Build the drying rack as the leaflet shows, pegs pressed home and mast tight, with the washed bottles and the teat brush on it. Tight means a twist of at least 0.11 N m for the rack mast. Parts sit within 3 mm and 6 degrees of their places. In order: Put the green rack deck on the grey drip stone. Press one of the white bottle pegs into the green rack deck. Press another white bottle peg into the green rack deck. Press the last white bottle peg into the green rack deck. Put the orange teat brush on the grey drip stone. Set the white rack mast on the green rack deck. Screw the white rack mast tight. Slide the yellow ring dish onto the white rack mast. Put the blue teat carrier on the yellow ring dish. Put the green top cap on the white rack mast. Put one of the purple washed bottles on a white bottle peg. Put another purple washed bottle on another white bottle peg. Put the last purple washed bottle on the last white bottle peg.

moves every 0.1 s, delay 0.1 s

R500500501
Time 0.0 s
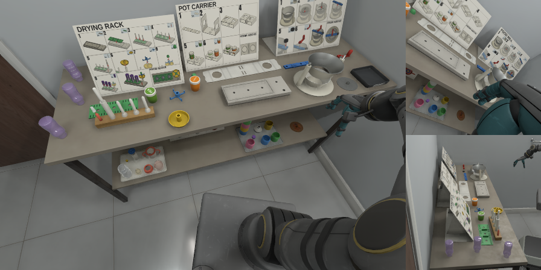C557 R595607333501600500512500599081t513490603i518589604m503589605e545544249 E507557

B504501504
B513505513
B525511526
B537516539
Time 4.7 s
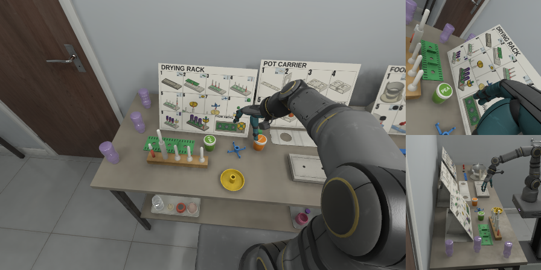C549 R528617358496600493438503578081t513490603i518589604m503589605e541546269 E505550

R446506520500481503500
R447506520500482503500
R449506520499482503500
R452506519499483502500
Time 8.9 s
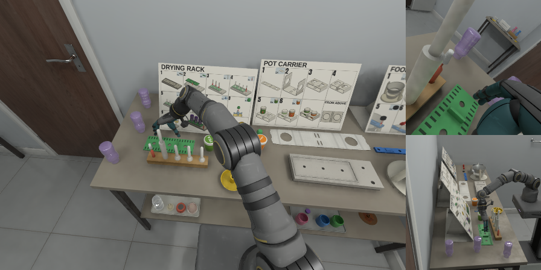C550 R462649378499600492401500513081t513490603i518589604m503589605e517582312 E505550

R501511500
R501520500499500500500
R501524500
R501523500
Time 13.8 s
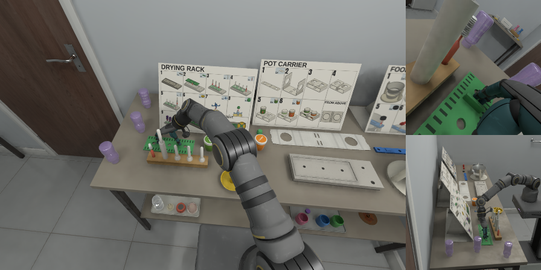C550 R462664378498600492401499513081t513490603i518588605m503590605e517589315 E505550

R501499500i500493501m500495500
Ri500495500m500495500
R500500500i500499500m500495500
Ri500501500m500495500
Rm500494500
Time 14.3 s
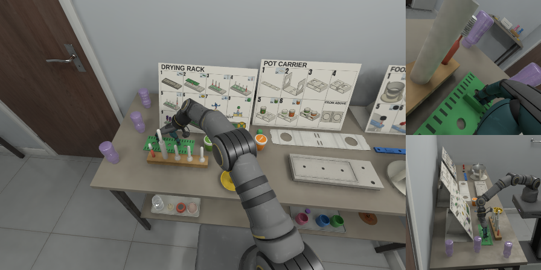C550 R462664378498600492401499513077t513492604i518583605m504582605e517589315 E505550

Rm500494500
Rm500494501
Rt500509502i500496501m500498501
Rt500517502i500491501m500496500
Rt500524502i500487501m500493500
Ri499487501m500492500
Rm500491500
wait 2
R501497500
R501495500
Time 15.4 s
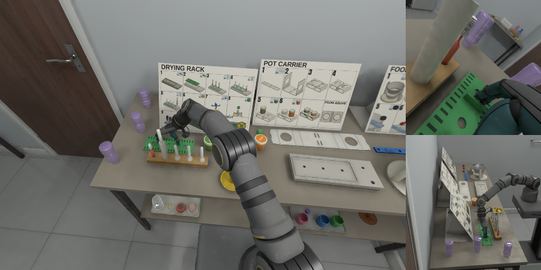C550 R462664378498600492401499513073t513496604i517581605m503582605e517589315 E505550

R501491500
R501487500
R501482500
R501480500
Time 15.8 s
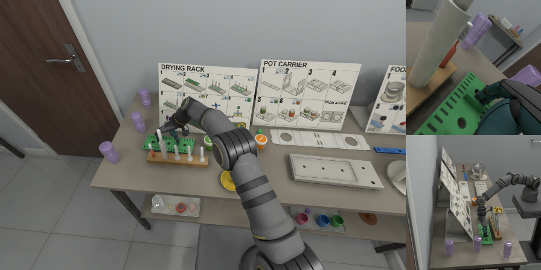C550 R462659378498600492401499513073t512496604i517581605m503582605e517587314 E505550

R501480500
R501482500500500499500
R501486500
R501489500
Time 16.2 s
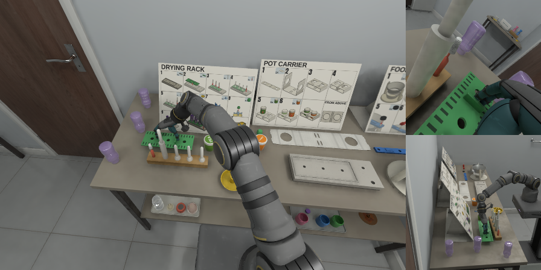C550 R462654378499600492401500513073t512496604i517581605m503582605e517585313 E505550

hold
hold
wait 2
R501495499
R501491499
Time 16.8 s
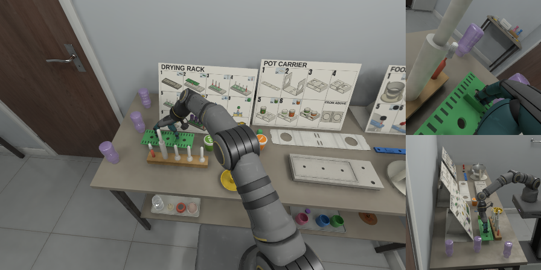C550 R462653378499600492401500513073t512496604i517581605m503582605e517584313 E505550

R500484499500500501500
R500478500
R501470500
R503465500
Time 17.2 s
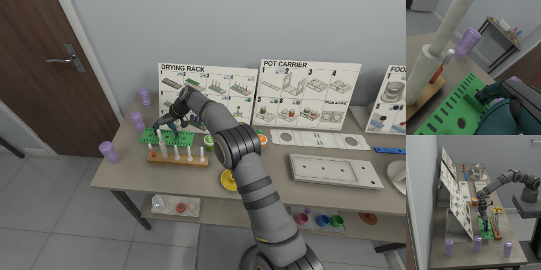C550 R462647378499600492401500513073t512496604i517581605m503582605e518582312 E505550

R512462499
R523462497
R539472496
R550483494
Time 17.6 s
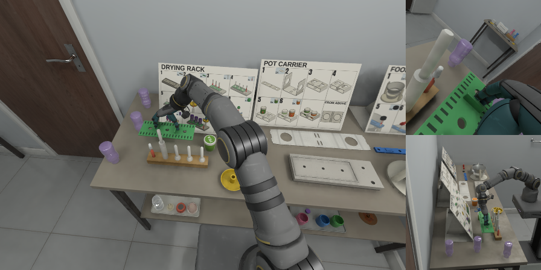C550 R468634377498600492401500513073t512496604i517581605m503582605e522574309 E505550

R557493493t501520501i500486501
R559497493
R560498493e522482489
R560499493
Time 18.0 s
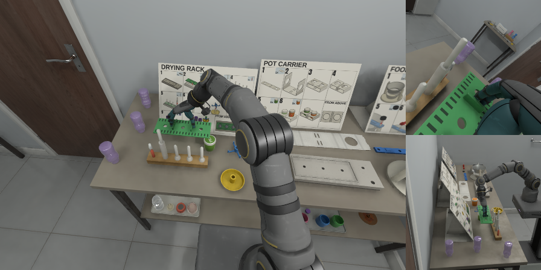C550 R487632375498600492401499513073t513496604i518581605m503581605e530566305 E505550

R560499494
R561498494
R561498494
R560498494
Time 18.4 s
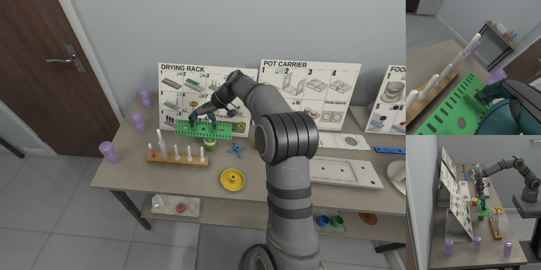C550 R505632373498600492401499513073t513496604i518581605m503581605e538562302 E505550

R560500494
R559500494
R559501494
R559501493
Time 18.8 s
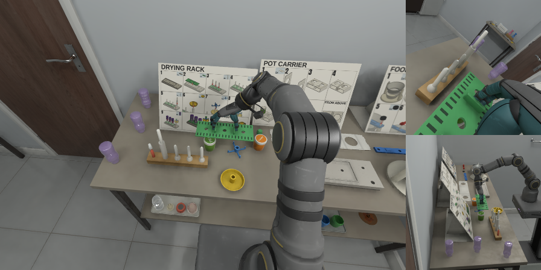C550 R526632371498600492401499513073t513496604i518581605m503581605e544561301 E505550

R560502493
R560502492500500500500e517505503
R559503491
R558504491
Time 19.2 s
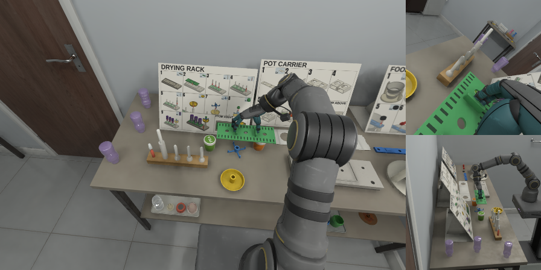C550 R548633368498600492401499513073t513496604i518581605m503581605e551563301 E505550

R559504491
R559504491
R559504491
R559505491
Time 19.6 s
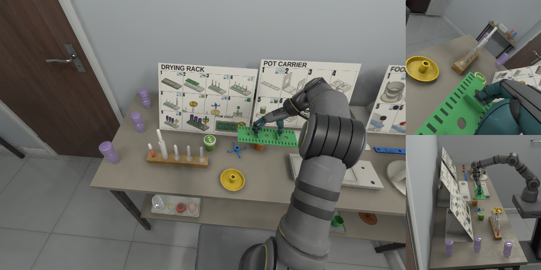C550 R568634364498600492401499513073t513496604i518581605m503581605e558567303 E505550

R559505490
R559505490
R558504491
R558504493
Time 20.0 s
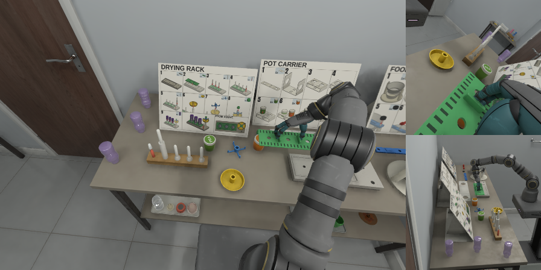C550 R588635361498600492401499513073t513496604i518581605m503581605e568574305 E505550

R556504494
R553504494
R542504494500499500500
R529503495e527559499
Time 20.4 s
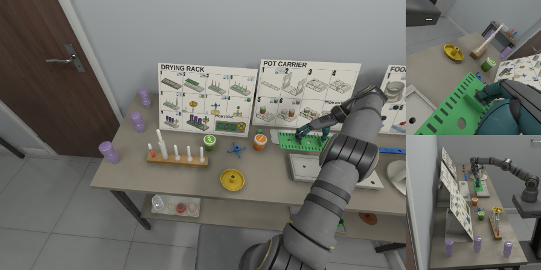C550 R604637359498600492401499513073t513496604i518581605m503581605e580591306 E505550

R515501496500500500500e516542498
hold
R502499499
hold
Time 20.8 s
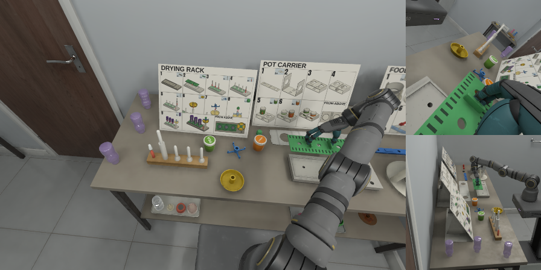C550 R610638357498600492401499512073t513496604i518581605m503581605e584602305 E505550

hold
hold
R501501498e497480498
R502503495
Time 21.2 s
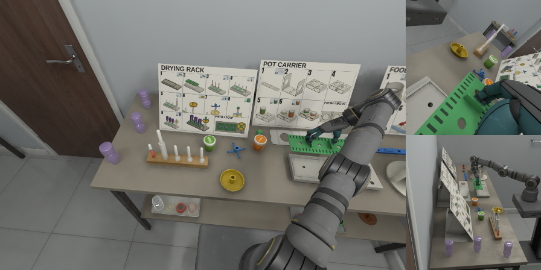C550 R610638358498600492401499512073t513496604i518581605m503581605e584601305 E505550

R503506491500500499500
R505509488
R507511484
R509514481
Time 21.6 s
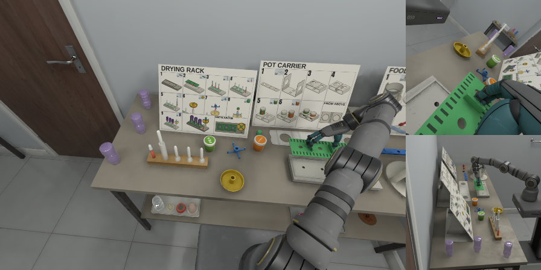C550 R612642353499600492401500513073t513496604i518581605m503581605e583591303 E505550

R510517478
R511519476
R510521478
R509522482
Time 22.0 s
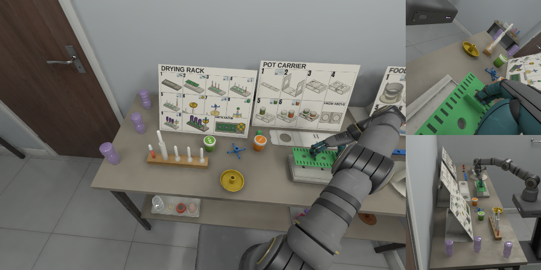C550 R616649345499600492401500513073t513496604i518581605m503581605e584587300 E505550

R506521489
R504519495
R503515499
R502511500
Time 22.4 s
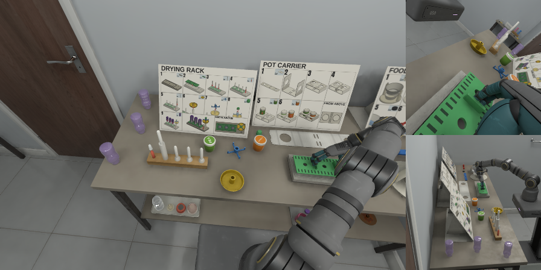C550 R617656343499600492401500512073t513496604i518581605m503581605e585589300 E505550

hold
hold
R500500500
hold
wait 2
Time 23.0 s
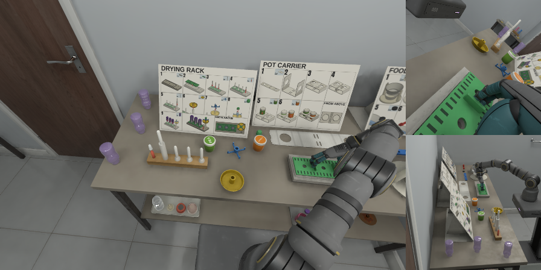C550 R617657343499600492401500513073t513496604i518581605m503581605e585590300 E505550

hold
R499500500
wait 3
R500499501
R501499502
hold
hold
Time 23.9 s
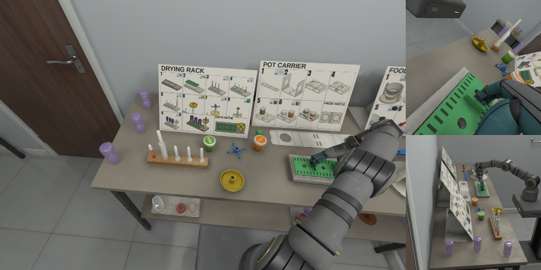C550 R617657344499600492401500512073t513496604i518581605m503581605e585590300 E505550

hold
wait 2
R500501500
hold
R500502500
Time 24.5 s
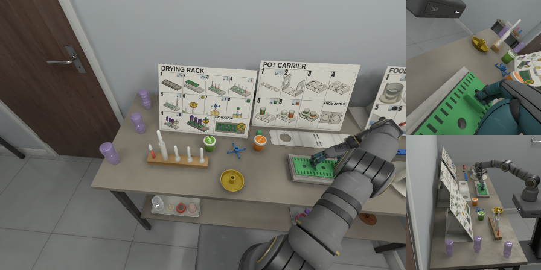C550 R617657344499600492401500512073t513496604i518581605m504581605e585591300 E505550

hold
R500502500
hold
hold
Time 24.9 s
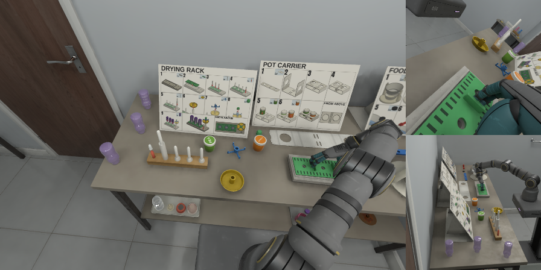C550 R617658344499600492401500512073t513496604i518581605m504581605e585591300 E505550

hold
R500501501
R500502501
hold
hold
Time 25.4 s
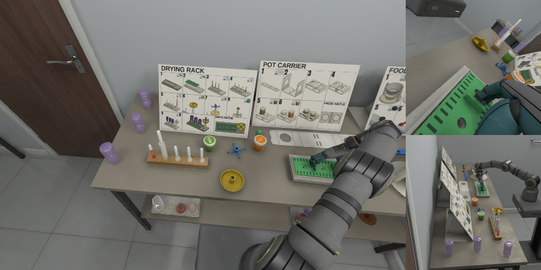C550 R617658344498600492401499512073t513496604i518581605m504581605e586592300 E505550

R499501500499500499500
hold
hold
hold
hold
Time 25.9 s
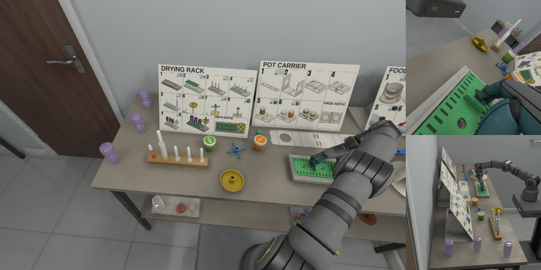C550 R617658344498600492401499512073t513495604i518581605m503581605e586591301 E505550

hold
R501501500
hold
R501500500
hold
hold
R500501500
hold
hold
R500500500
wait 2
R500501500
hold
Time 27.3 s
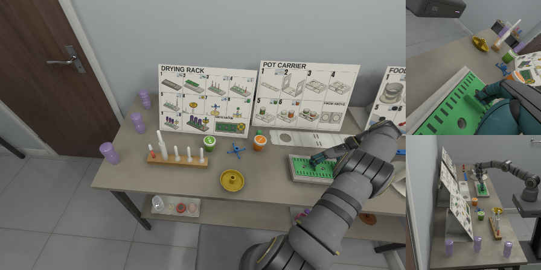C550 R617658343498600492401499512073t513496604i518581605m503581605e586591300 E505550

hold
R501500500
hold
hold
R500501500
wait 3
Rt500510501i500493501m500496500
Rt501500500i500499500m500499500
Rt500499500i500501500m500501500
Rt500499500i500502500m500502500
Rt500499500i500502500m500503500
Rt500498500i500502500m500503500
Rt500495499i500505499m500508501
Rt500497499i500505499m500509501
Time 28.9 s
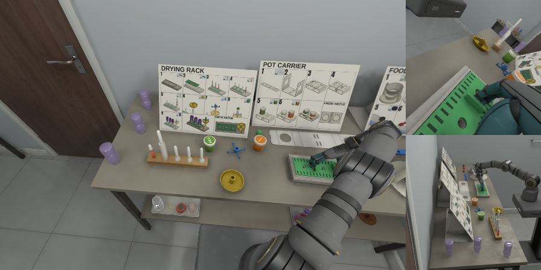C550 R617658343499600491401500512080t513491604i518585605m503584604e586591300 E505550

Rt500499500m500509501
hold
hold
hold
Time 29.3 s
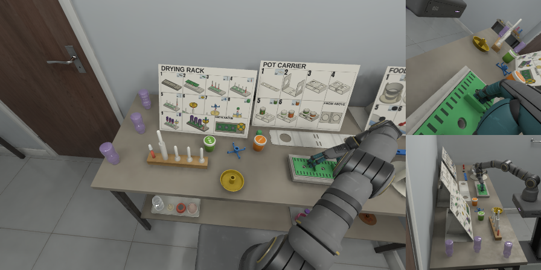C550 R617658343499600492401500512081t513489603i518589604m503593605e586591300 E505550

Rm500499500
hold
R500499501m500498500
R500496501m500497500
R500491501
R499485500m500498500
R499480500
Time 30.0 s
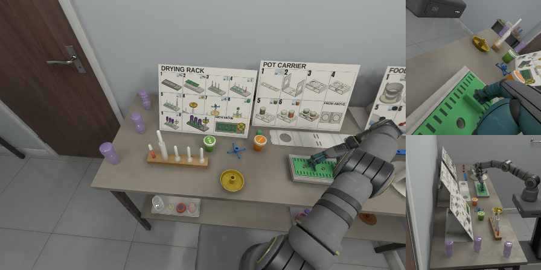C550 R617657343499600491401500512081t513490603i518589604m503590605e585590300 E505550

R499475500
R497474499501503500500
R495475498501508500500
R493478497501512500500
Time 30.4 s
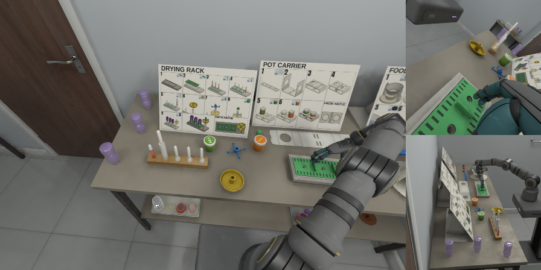C550 R617647343499600492401500516081t513490603i518589604m503590605e584584299 E505550

R492479496502514499500
R492480496502514499500
R493481496502513499500
R494484497501512500500
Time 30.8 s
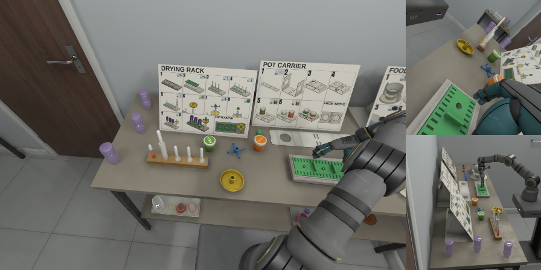C550 R614641342499600495405501532081t513490603i518589604m503590605e580574294 E505550

R495487497501510500500
R495490498501508500500
R496492498501505500500
R498494499500503500500
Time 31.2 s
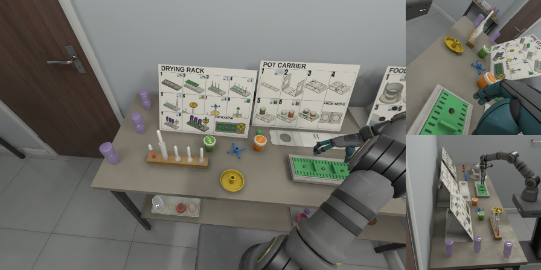C550 R612637341499600496409501541081t513490603i518589604m503590605e577568292 E505550

hold
hold
hold
R495500501500501500500t500502501i500494501m500497500
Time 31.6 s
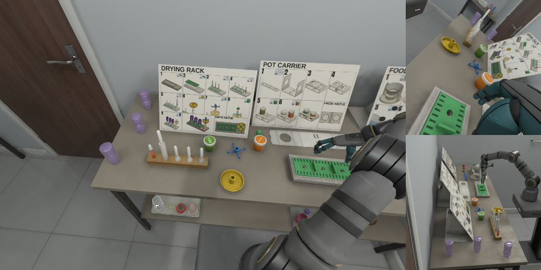C550 R612636341499600496409501542081t513490603i518589604m503590605e577568291 E505550

R489499501500503500500t500508501i500488501m500491500
R480498502500506500500t500512501i500485501m500488500
R473496502501508500500t500511501i500488500m500488500
R464495503501511500500t500509500i500490500m500488500
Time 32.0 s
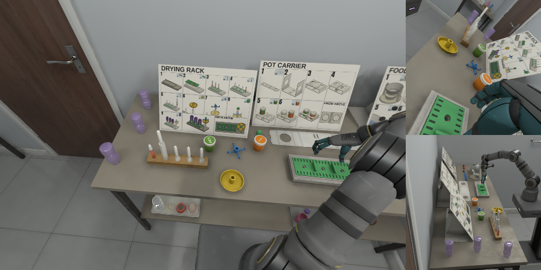C550 R606636341498600496412501548063t513500606i518574605m503578605e573564289 E505550

R456494503501513499500t500505499i500495500m500489500
R450493504500514499500t500503498i500496500m500495500
R446493504500515499500t500507499m500496500
R444493504501516500500t500503500i500495500
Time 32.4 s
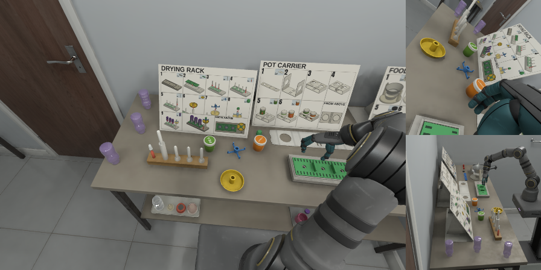C550 R588633343499600497422501563047t513508604i518567605m504568605e562554283 E505550

R443493504501516500500i500499500
R443494504501516500500t500502500i500499500
R443494504501516500500t500503500i500502500
R443495504501516500500
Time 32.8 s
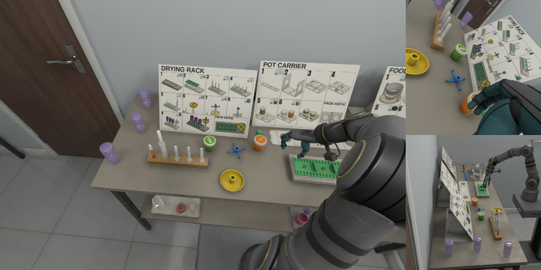C550 R571631344500600498434501575044t513510605i518566605m504567605e550547273 E505550

R444494503501517500500
R444494504501517500500
R444493504501517500500
R444493505501517500500
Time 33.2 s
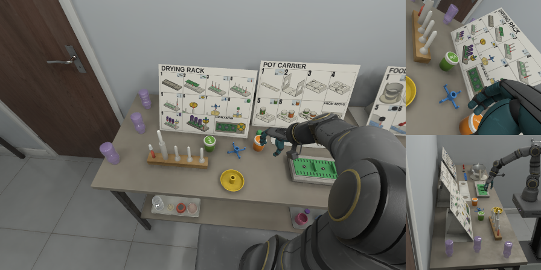C549 R549630346500600500453500588043t513511605i518567605m504567605e542545262 E505550

R444494505501517500500
R444495506501515500500
R444496507501513500500
R444498508500512500500
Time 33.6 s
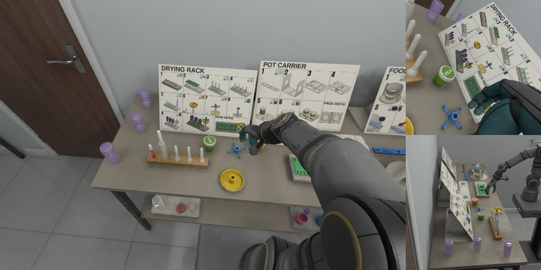C549 R530628348501600500470500595043t513511605i518567605m504567605e537545256 E505550

R444499509500512500500
R443499510500512501500
R444499511500512501500
R446500510500512501500e497504519
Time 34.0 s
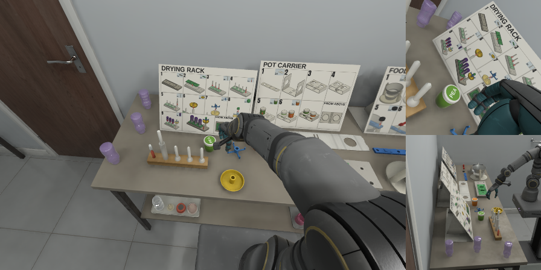C549 R513628351501600500481501598043t513511605i518567605m504567605e534545259 E505550

R451502509500511501500
R463508507501508501500
R476514506502505501500
R489518504
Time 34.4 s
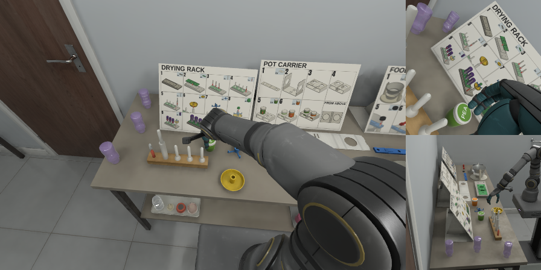C549 R499630354501600499492501600043t513511605i518567605m504567605e539546269 E505550

R496517502
R499511500
R500505500
hold
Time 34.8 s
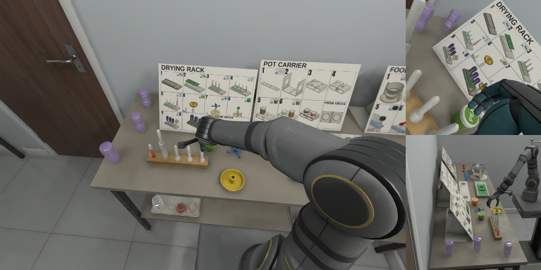C550 R498634354501600500492500600043t513511605i518567605m504567605e542547274 E505550

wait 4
R502500501
hold
hold
hold
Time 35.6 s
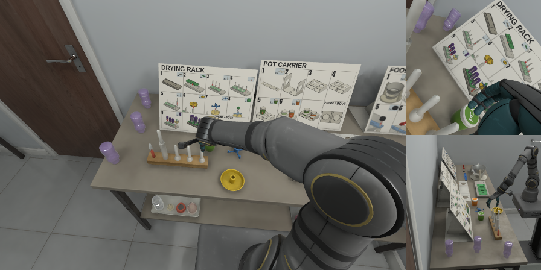C550 R498634354501600501492500600043t513511605i518567605m504567605e542547274 E505550

R500503499
R500506499
R499511498
R499515498
R499520498
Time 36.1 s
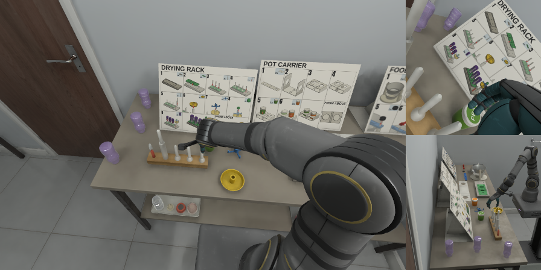C549 R498637354501600500492500600043t513511605i518567605m504567605e542548276 E505550

R499523499
R500523500
R501521500
R501516500
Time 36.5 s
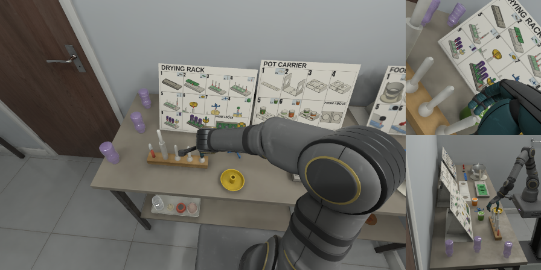C550 R497645353501600500492500600043t513511605i518567605m504567605e543550282 E505550

R500512500
hold
hold
R501500500
